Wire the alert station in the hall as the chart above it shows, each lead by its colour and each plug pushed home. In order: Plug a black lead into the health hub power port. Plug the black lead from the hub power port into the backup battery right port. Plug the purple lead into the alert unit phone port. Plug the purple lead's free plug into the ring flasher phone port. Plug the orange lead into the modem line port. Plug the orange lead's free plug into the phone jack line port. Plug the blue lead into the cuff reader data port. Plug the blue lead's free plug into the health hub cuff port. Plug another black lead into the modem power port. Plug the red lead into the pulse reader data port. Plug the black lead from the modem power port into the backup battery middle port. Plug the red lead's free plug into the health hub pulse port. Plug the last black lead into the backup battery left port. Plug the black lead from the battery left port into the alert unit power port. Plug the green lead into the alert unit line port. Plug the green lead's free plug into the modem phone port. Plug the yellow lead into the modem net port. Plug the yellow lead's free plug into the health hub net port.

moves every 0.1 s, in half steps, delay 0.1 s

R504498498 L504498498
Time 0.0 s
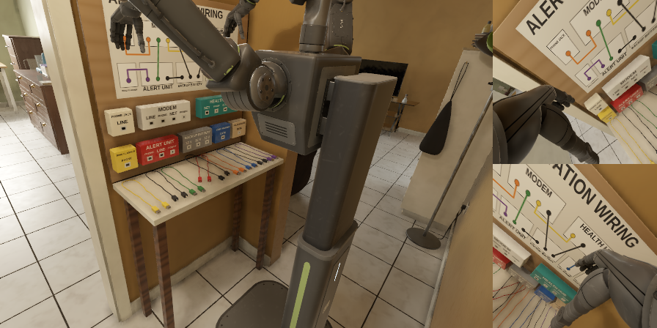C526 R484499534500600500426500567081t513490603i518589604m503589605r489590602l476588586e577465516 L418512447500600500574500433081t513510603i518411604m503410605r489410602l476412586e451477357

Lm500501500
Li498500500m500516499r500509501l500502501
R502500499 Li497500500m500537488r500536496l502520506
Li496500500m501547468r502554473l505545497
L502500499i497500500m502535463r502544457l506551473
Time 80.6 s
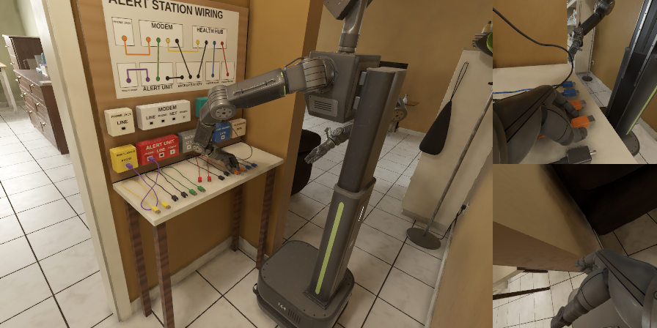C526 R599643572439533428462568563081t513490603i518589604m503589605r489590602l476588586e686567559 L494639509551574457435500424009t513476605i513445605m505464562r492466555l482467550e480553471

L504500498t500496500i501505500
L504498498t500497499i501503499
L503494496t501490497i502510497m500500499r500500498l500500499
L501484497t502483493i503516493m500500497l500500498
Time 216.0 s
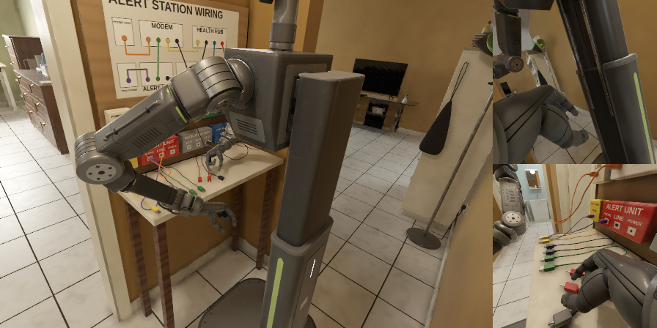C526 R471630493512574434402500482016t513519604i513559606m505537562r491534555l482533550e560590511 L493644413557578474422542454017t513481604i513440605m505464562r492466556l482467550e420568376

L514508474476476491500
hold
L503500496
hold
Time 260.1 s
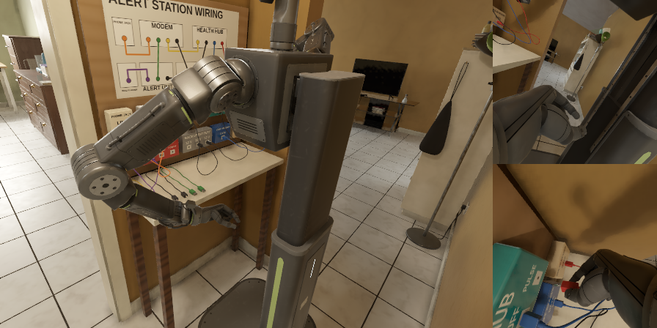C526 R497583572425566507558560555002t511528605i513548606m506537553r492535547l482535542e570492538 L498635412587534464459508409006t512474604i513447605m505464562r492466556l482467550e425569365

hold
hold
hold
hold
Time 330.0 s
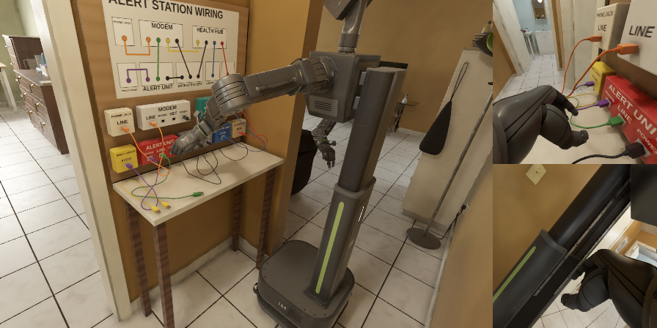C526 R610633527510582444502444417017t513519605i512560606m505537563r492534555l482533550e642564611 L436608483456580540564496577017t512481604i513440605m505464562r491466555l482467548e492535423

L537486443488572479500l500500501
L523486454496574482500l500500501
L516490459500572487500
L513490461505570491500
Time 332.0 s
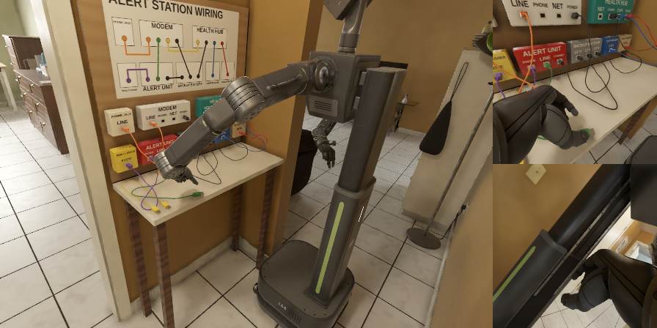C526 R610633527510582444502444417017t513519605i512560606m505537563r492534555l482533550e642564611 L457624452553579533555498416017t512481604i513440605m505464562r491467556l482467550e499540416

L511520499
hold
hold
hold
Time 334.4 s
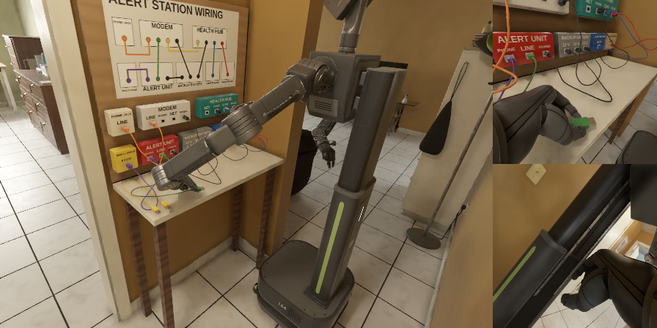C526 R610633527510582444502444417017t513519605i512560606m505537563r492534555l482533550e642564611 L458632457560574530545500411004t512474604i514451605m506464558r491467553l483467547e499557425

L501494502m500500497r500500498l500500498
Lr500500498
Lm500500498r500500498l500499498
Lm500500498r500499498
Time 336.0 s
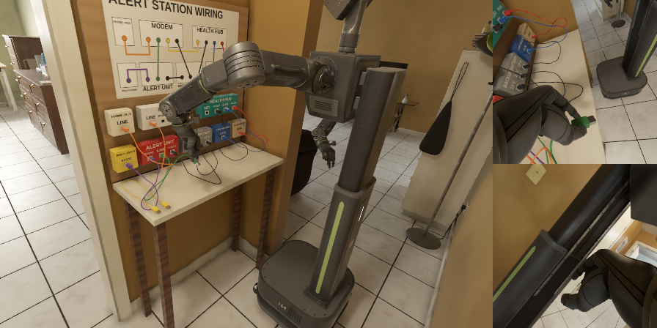C526 R610633527510582444502444417017t513519605i512560606m505537563r492534555l482533550e642564611 L457599454505591460464464414005t514474604i514451605m506462553r492464547l482465543e498517416

L495472489475576527500
L496480495480578523500
L497484504483580519500
L498488510485582516500
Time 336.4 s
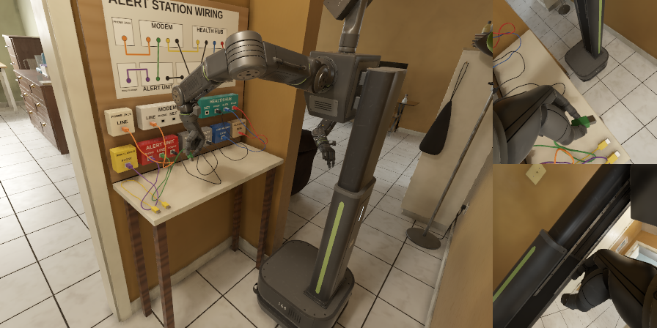C526 R610633527510582444502444417017t513519605i512560606m505537563r492534555l482533550e642564611 L455594452468582453437445446005t514474604i514451605m506462553r492464547l482465543e498511417

L499486516487582515500
L497486521488582512500
L497486526487582510500
L497484526486582507500
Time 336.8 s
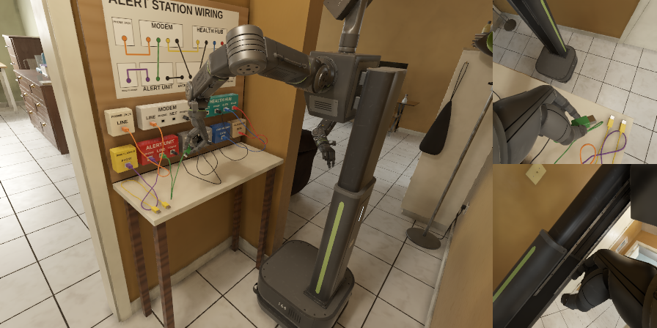C526 R610633527510582444502444417017t513519605i512560606m505537563r492534555l482533550e642564611 L453592456440575471425435488005t514474604i514451605m506462553r492464547l482465543e498508417

L497484526483582506500e499480507
L495482527483582506500
L496482529480582505500
L496480529478582506500
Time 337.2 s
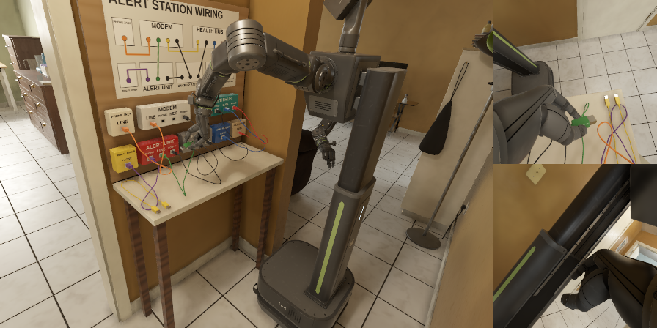C526 R610633527510582444502444417017t513519605i512560606m505537563r492534555l482533550e642564611 L451589462429571498433434534005t514474604i514451605m506462553r492464547l482465543e498505419

L497480530476580505500
L495478531472580506500
L494478534470578507500
L493476537468578508500e492478521
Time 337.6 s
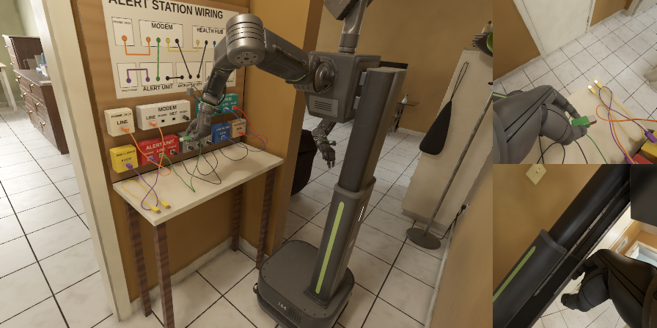C526 R610633527510582444502444417017t513519605i512560606m505537563r492534555l482533550e642564611 L450585468433570523463441572005t514474604i514451605m506462553r492464547l482465543e497502421

L491478537468576508500e491474524
L492480539466576507500e489474529
L479474545464574513500t501481493e487476533
L463464553463574520500e486474540
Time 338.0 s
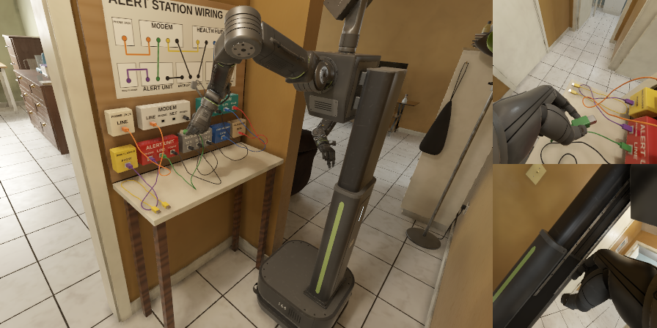C526 R610633528510582444502444417017t513519605i512560606m505537563r492534555l482533550e642564611 L448582476445574537506459591005t514474604i514451605m506462553r492464547l482465543e496498425

L445462557463570524500e482474546
L433468560464568526500e477478555
L433492556465560521500e471490560
L440522550471550514500e465506563
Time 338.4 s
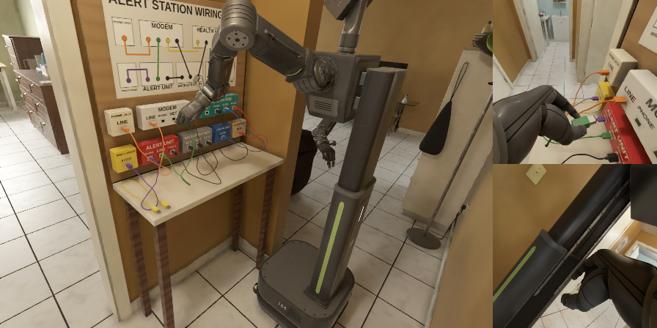C526 R610633528510582444502444417017t513519605i512560606m505537563r492534555l482533550e642564611 L438576486452577542550485585005t513474604i513451605m506462553r492464547l482465543e492493433

L448534544481532507500
L451526541
L465512530
L483504515
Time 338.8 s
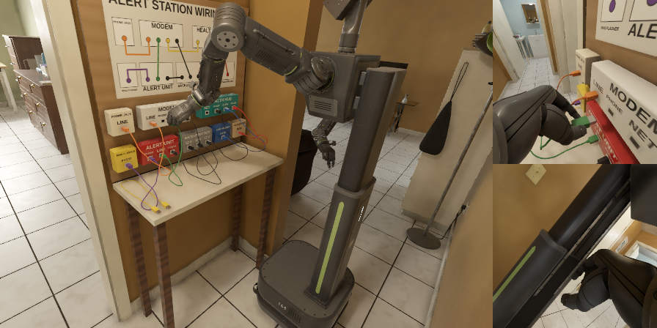C526 R610633528510582444502444417017t513519605i512560606m505537563r492534555l482533550e642564611 L428582495457581541566496575005t513474604i513451605m506462553r492464547l482465543e486495445

hold
hold
L501498497501500502500
L502498499
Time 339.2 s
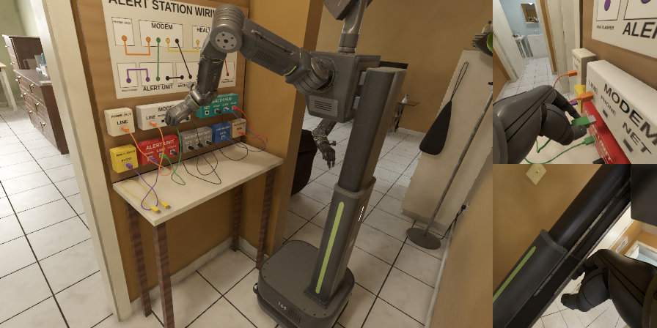C526 R611633527510582444502444417017t513519605i512560606m505537563r492534555l482533550e643564611 L426582496457580541565496575005t513474604i513451605m506462553r492464547l482465543e485496447

L502498499
hold
hold
hold
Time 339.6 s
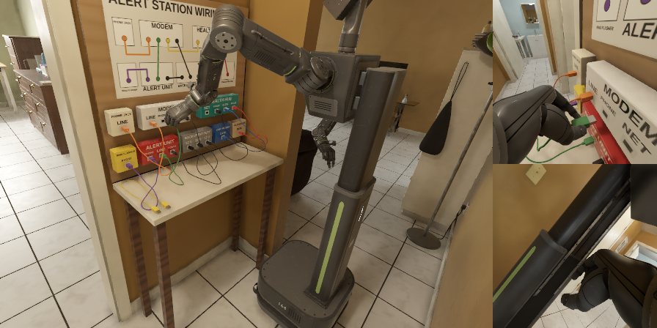C526 R610633528510582444502444417017t513519605i512560606m505537563r492534555l482533550e643564611 L426582496457580541566496575005t513474604i513451605m506462553r492464547l482465543e485496447

hold
hold
hold
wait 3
L492498506493498503500
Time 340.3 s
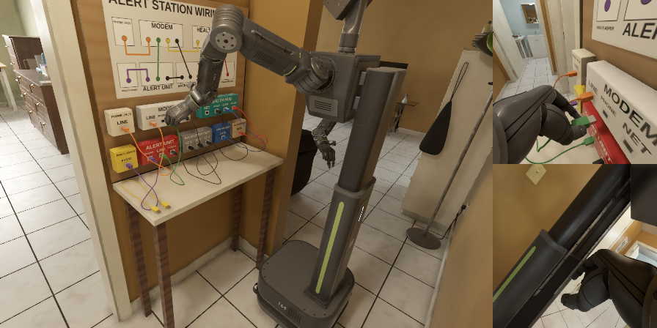C526 R610633528510582444502444417017t513519605i512560606m505537563r492534555l482533550e643564611 L426582496457580541566496575005t513474604i513451605m506462553r492464547l482465543e485496447

L483498515487498506500
L480500518487498506500
L485500516
L494498507
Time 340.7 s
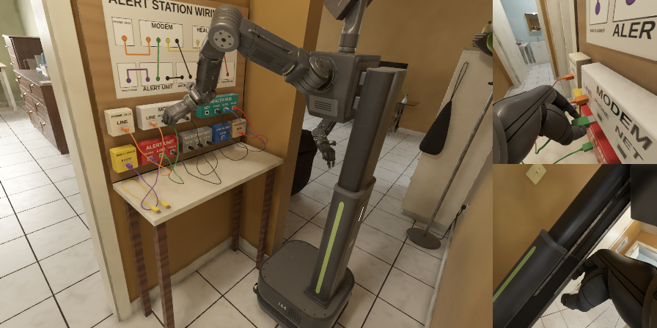C526 R610633528510582444502444417017t513519605i512560606m505537563r492534555l482533550e643564611 L423582498454581536565503576005t513474604i513451605m506462553r492464547l482465543e483496453

hold
hold
L502498499
hold
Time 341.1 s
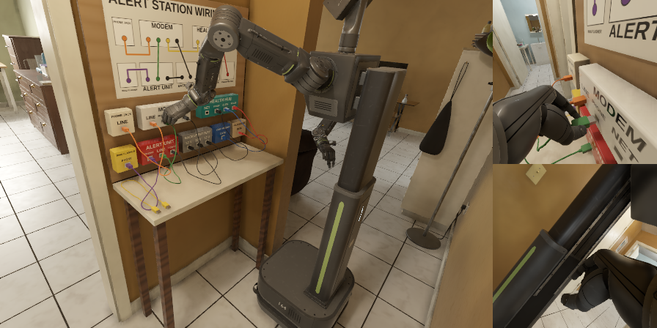C526 R611633527510582444502444417017t513519605i512560606m505537563r492534555l482533550e643564611 L422582498454581536565503576005t513474604i513451605m506462553r492464547l482465543e483496454

hold
hold
L500498500
L499498503
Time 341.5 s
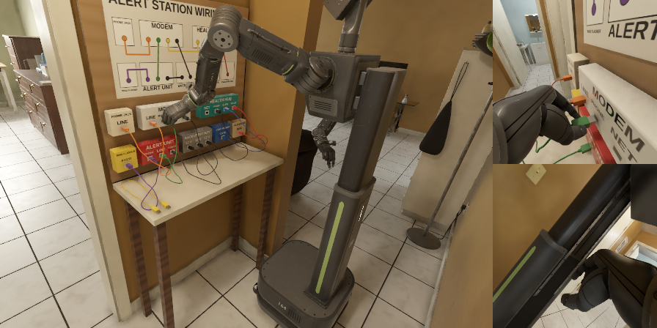C526 R610633528510582444502444417017t513519605i512560606m505537563r492534555l482533550e643564611 L422582499454581536565503576005t513474604i513451605m506462553r492464547l482465543e483496454

L495500504
L496500506
L494498507500496500500
L496498506500494500500
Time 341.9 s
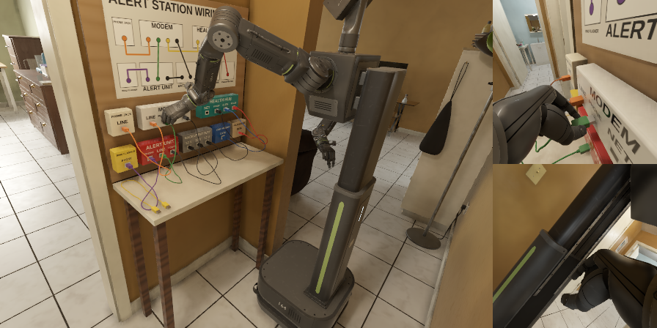C526 R610633528510582444502444417017t513519605i512560606m505537563r492534555l482533550e643564611 L421582500454581535565503576005t513474604i513451605m506462553r492464547l482465543e482496456

L498498505500494500500
hold
hold
hold
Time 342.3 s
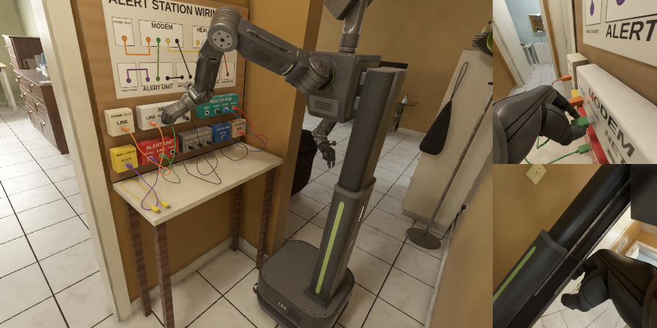C526 R611633527510582444502444417017t513519605i512560606m505537563r492534555l482533550e642564611 L421582500453581534562503578004t512474604i513451605m506462553r492464547l482465543e482496457

L494498507502496499500t503480493i504520492
L491498513501492497500
L488500517501490497500
L490500516501492497500
L489500514503494496500i504522490
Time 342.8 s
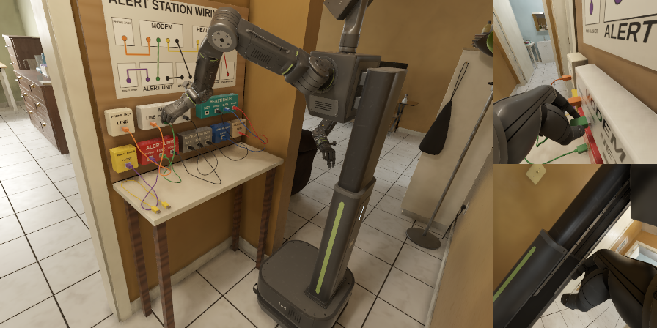C526 R611633527510582444502444417017t513519605i512560606m505537563r492534555l482533550e642564611 L420582501453582532559502581004t510472604i513450606m506462553r492464547l482465543e482496460

L489500514501496497500
Lt507483493
L493502510500498500500
Lt509483493
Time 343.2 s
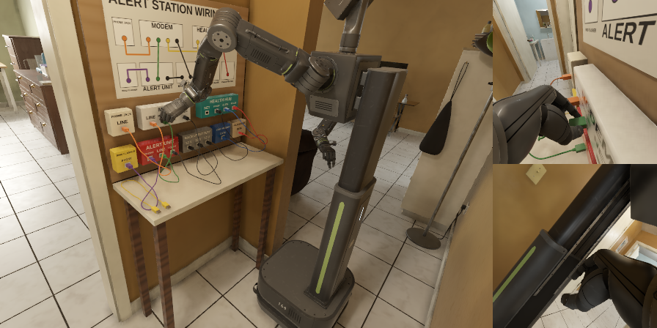C526 R611633527510582444502444417017t513519605i512560606m505537563r492534555l482533550e642564611 L419582502453583531556501583003t509471603i514449606m506462553r492464547l482465543e481496462

hold
hold
hold
hold
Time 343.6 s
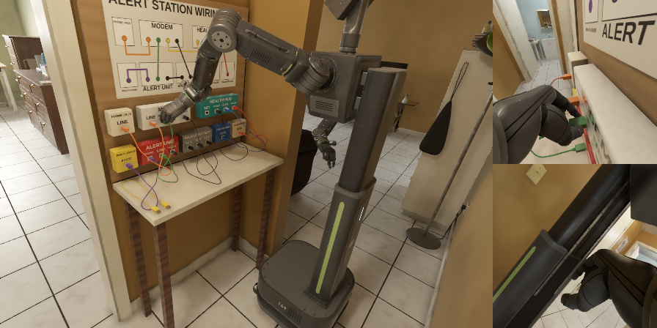C526 R611633527510582444502444417017t513519605i512560606m505537563r492534555l482533550e642564611 L419582502453583531556501583003t509471603i515449606m506462553r492464547l482465543e481496463

hold
Lt510483494
hold
hold
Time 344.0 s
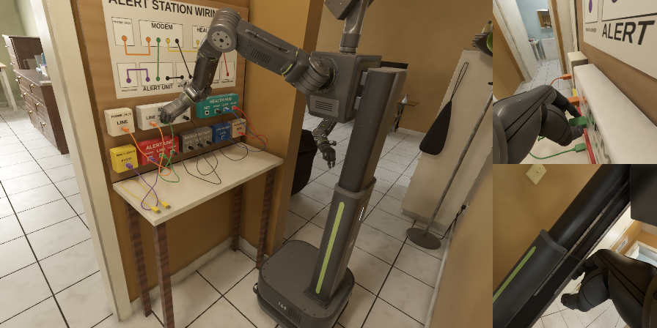C526 R611633527510582444502444417017t513519605i512560606m505537563r492534555l482533550e642564611 L419582502453583531556501583003t510471603i515449606m506462553r492464547l482465543e481496463

hold
R504502518505512487500 L499500503t508485495i502519492
R509504533510522475500 L503500501t503493498i500508497
R511504548513530465500 L503500501t499500500i499500500
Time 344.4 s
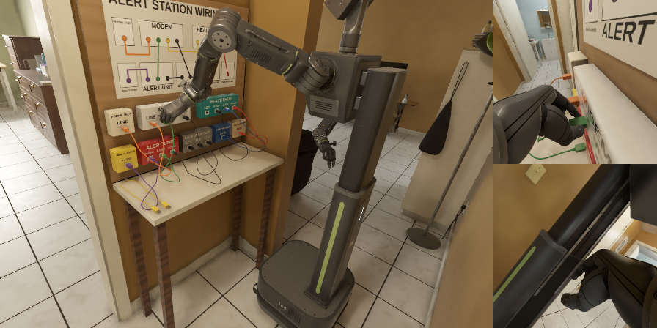C526 R611633528510583445500444417017t513519605i512560606m505537563r492534555l482533550e643563611 L419582502453583531556501583004t511472603i515450606m506462553r492464547l482465543e481496462

R511504552513534463500 L503500501t499501500i499499500
R510502550511530466500 L504498498t500502500i500499500
R510502544509524472500 L506494495t500503500i500499500
R506500528505514482500 L512486492t500505500i500496499
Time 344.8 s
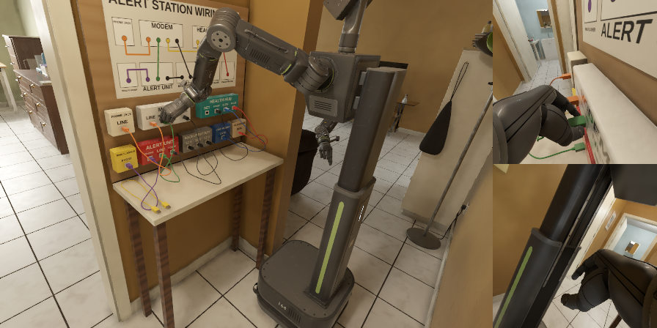C526 R613634537518584449472454416017t513519605i512560606m505537563r492534555l482533550e649557613 L419582503453582531556501583006t510473603i514446606m506462553r492464547l482465543e481496462

L515480489t501507501i500492499m500501504r500502502l500500502
R503500501502502499500 L518472487t502505501i499494499m500500505r500501505l500501503
L521466484i499497500m500500505r500501504l501503504
L528460480m500500505l501502504
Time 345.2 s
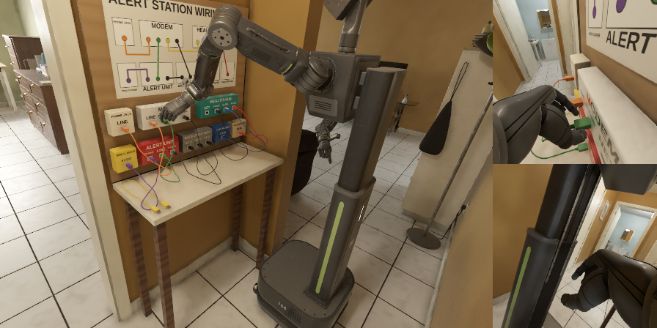C526 R613634541522583449463459417017t513519605i512560606m505537563r492534555l482533550e651555613 L421579501453582531556501583016t511480604i514440605m506463556r492466549l482465545e483494459

L535456475m500501504r500500502l500500503
L544454466l500500503
L555464452500498496500m500500502r500500502
L571504436503488483500r500500502
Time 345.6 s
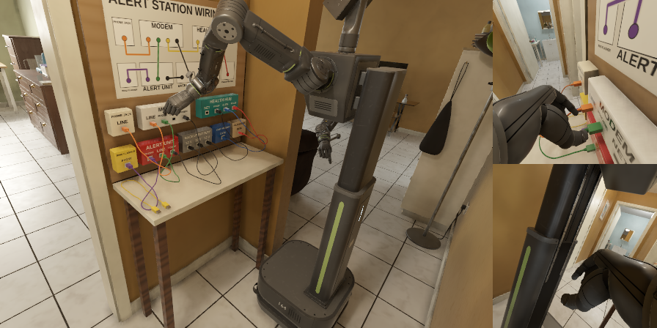C526 R613634541521584450463459417017t513519605i512560606m505537563r492534555l482533550e651555613 L427571497453582531556500583017t512481604i513440606m506464561r492466553l482467549e487489451

L583550423507478472500
L593580421512468464500r500500502
L598590427516462459500r500500501e508538446
L601584442524450458500
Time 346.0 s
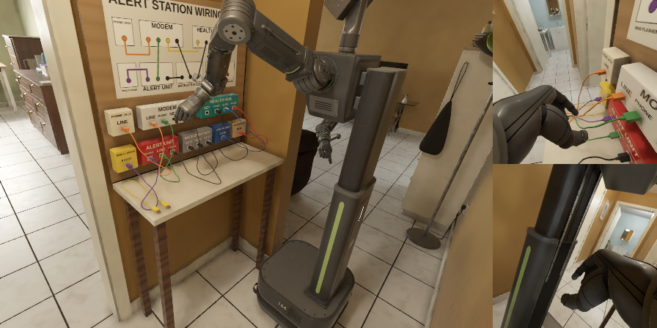C526 R613634541521584450463459417017t513519605i512560606m505537563r492534555l482533550e651555613 L441577485461587531546490588017t512481604i513440606m506463562r492466555l482467550e491491438

L600574455530440460500
L599568467530432461500
L596566470527428463500
L596564475522426461500
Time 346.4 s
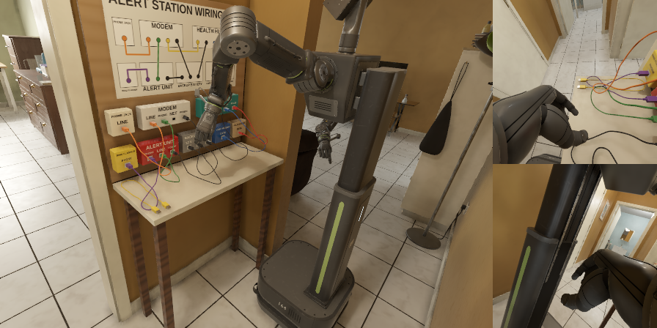C526 R613634541521584450463459417017t513519605i512560606m505537563r492534555l482533550e651555613 L460591476471589535508466594017t512481604i513440606m506463562r492466555l482467550e493499428

L596560479515424462500
L598556483510422460500
L599556485505422458500
L601556488502424457500
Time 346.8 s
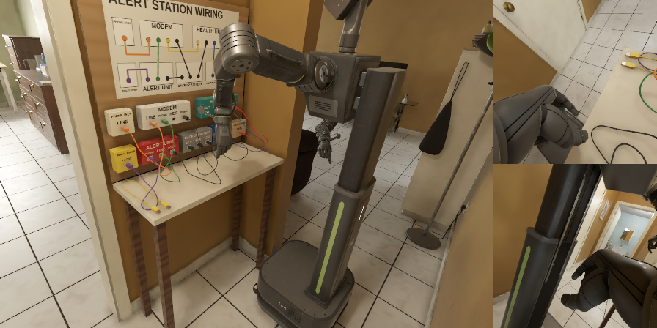C526 R613634541521584450463459417017t513519605i512560606m505537563r492534555l482533550e651555613 L477603473476591533458459581017t512481604i513440606m506463562r492466555l482467550e494508422

L599556494499424456500
L591556501499424456500
L581554508498424457500
L571552520498424457500
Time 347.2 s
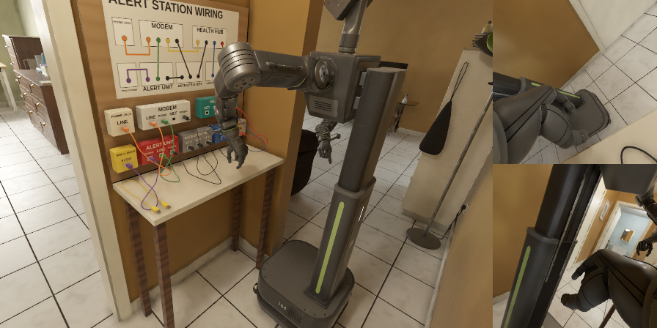C526 R613634541521584450463459417017t513519605i512560606m505537563r492534555l482533550e651555613 L495613472487596525417476550017t512481604i513440606m506463562r492466555l482467550e495519419

L564550528498424457500
L559548532499426456500
L558546535498428454500
L557544537498430453500
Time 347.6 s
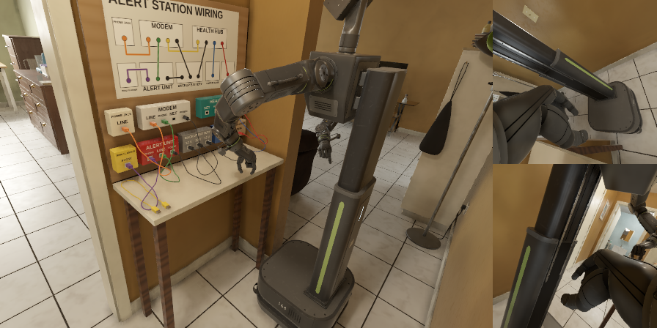C526 R613634541521584450463459417017t513519605i512560606m505537563r492534555l482533550e651555613 L507622476503598521400502505017t512481604i513440606m506463562r492466555l482467550e498534415

L558544539496432449500
L558544539495432447500
L559542541495434447500e557584493
L561540540496436444500
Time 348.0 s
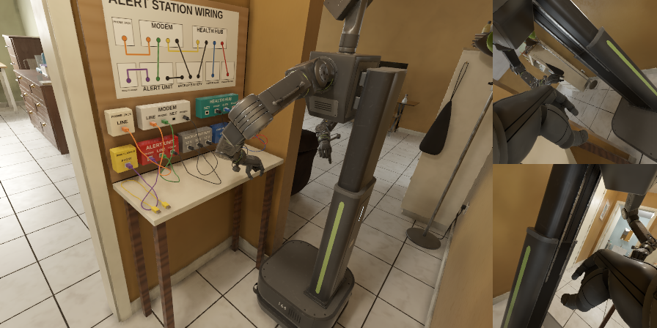C526 R613634541521584450463459417017t513519605i512560606m505537563r492534555l482533550e651555613 L518631484524594525413532462017t512481604i513440606m506463562r492466555l482467550e505550414

L561536540496438444500
L561532540495440443500
L558528539496444444500
L548520533497450446500
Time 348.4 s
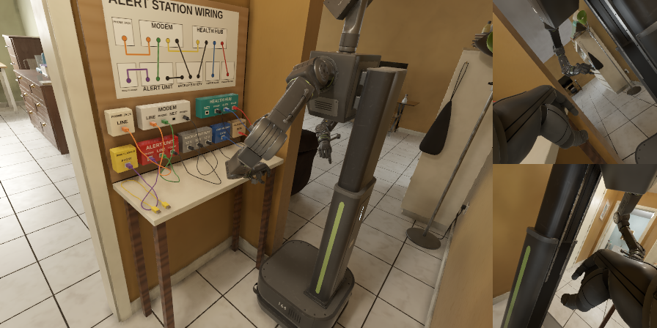C526 R613634541521584450463459417017t513519605i512560606m505537563r492534555l482533550e651555613 L529637492544582536451556433017t512481604i513440606m506463562r492466555l482467550e517564414

L536512525495456452500
L523506516495466460500
L512500507494474468500
L505498502495484480500
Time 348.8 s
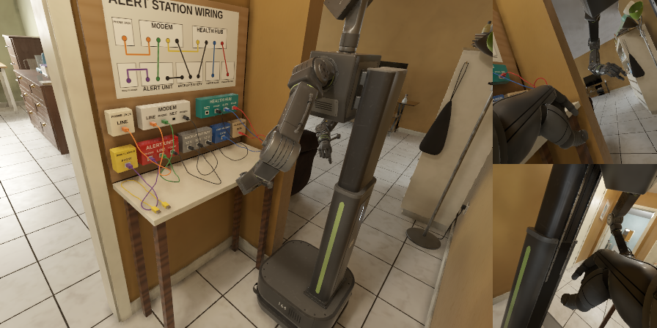C526 R613634541521584450463459417017t513519605i512560606m505537563r492534555l482533550e651555613 L537639498556567549491563423017t512481604i513440606m506463562r492466555l482467550e527572414

hold
L500500500
hold
hold
hold
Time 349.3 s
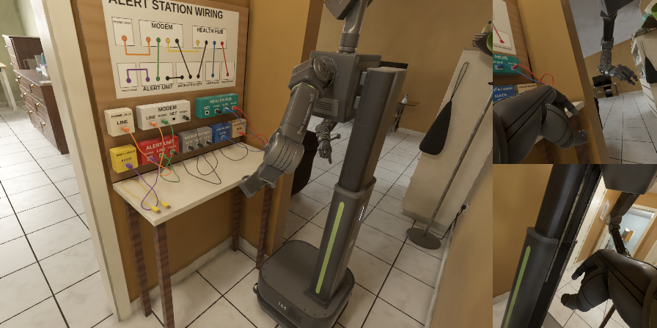C526 R613634541521584450463459417017t513519605i512560606m505537563r492534555l482533550e651555613 L537639498558563551502562421017t512481604i513440606m506463562r492466555l482467550e529573414

hold
hold
L500500500
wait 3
B500501500
B500505500
B500510500
B500515500
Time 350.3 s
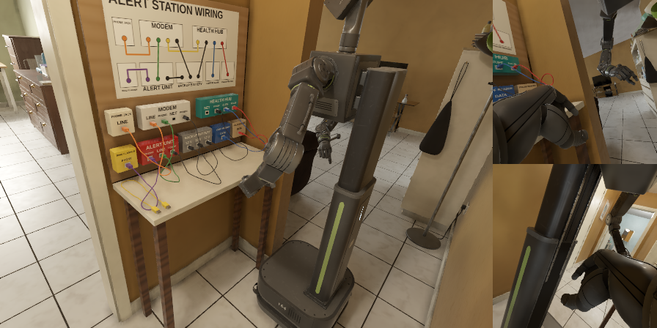C526 R613634541521584449463459417017t513519605i512560606m505537563r492534555l482533550e650555612 L537639498558563551502562421017t512481604i513440606m506463562r492466555l482467550e528573413

B500521500
B500526500
B500531500
B500536500
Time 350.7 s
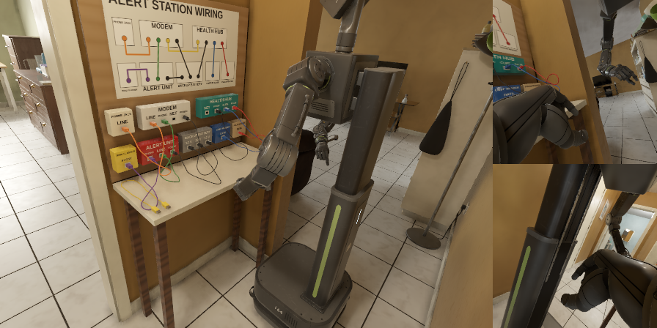C526 R607634534521584449463459417017t513519605i512560606m505537563r492534555l482533550e644555606 L531639491558563551502562421017t512481604i513440606m506463562r492466555l482467550e523573407

B500540500
B500544500
B500548500
B500552500
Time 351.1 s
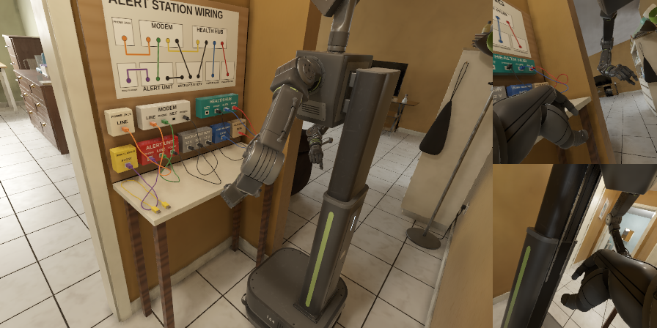C526 R596634521521584450463459417017t513519605i512560606m505537563r492534555l482533550e633555593 L519639479558563551502562421017t512481604i513440606m506463562r492466555l482467550e511573394

B500556500
B501560499
B501562499
B500564500
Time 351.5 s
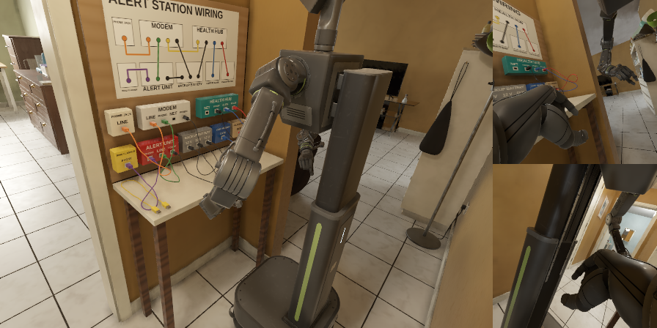C526 R579634503521584450463459417017t513519605i512560606m505537563r492534555l482533550e616555575 L503639461558563551502562421017t512481604i513440606m506463562r492466555l482467550e495573376

B500566500
B500569500
B500570500
B500571500
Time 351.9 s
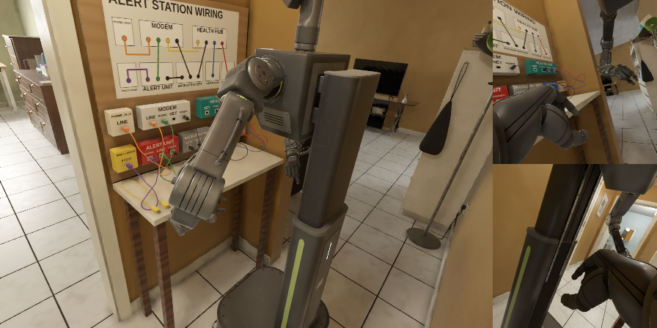C526 R560634482521584449463459417017t513519605i512560606m505537563r492534555l482533550e597555554 L483639439558563551502562421017t512481604i513440606m506463562r492466555l482467550e475573355

B500571500
B500571500
B500571500
B500571499
